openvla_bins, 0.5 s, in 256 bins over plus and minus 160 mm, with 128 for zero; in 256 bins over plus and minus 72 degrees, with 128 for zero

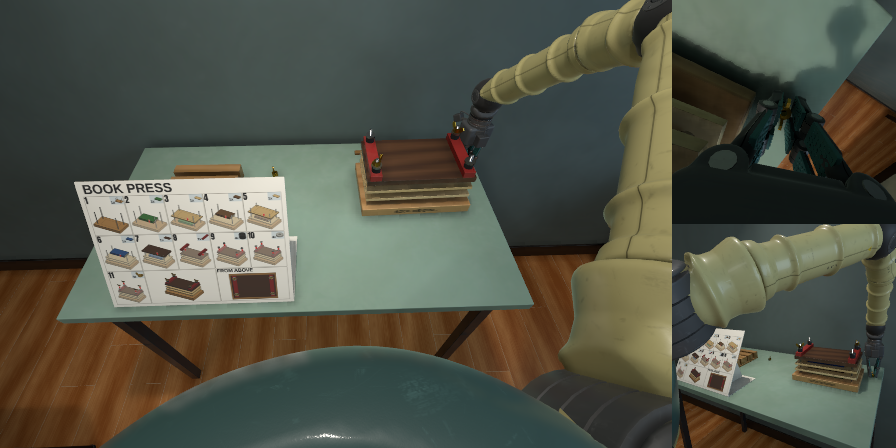R 411 -201 1049, 0 62 78, 97 -19 15, 14. Head -14 52. Camera 722, 0 -62 -78

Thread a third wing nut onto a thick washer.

128 112 107 128 128 128 1 128 128
